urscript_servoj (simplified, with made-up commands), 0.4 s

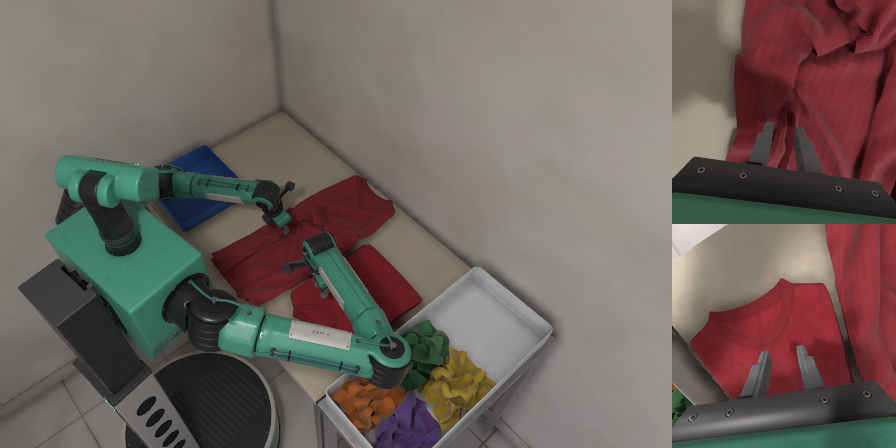R joints 73 62 -87 130 -104 86 -86, 426 -260 131, 0 0 -100, 43 90 0, 34. L joints 50 21 -68 101 44 -94 57, 563 32 48, 21 -4 -98, -18 -98 0, 27. Torso joints 692. Base. Camera -203 -844 1543, 47 39 -79, 64 -77 0
right: servoj([1.2742, 1.0804, -1.5173, 2.2642, -1.8124, 1.4997, -1.5087])
right: rq_move(177)
left: servoj([0.8811, 0.3683, -1.1847, 1.7553, 0.7682, -1.6392, 0.9999])
left: rq_move(193)
set_torso([0.692])
set_base([0.000, 0.000, 0.0000])

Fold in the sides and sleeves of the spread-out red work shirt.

left: servoj([0.9504, 0.3500, -1.1456, 1.7187, 0.7456, -1.6794, 1.0870])
set_base([0.000, 0.000, -0.0001])
